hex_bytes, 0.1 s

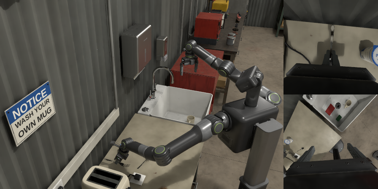R 335 893 1768, 0 100 0, 92 0 40, 110. L -187 1336 1307, -40 91 15, 36 0 93, 6. Camera 1386, -1 52 85, 100 1 0

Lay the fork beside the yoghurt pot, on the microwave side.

8008008008008008000007DE80786C800800800F6E
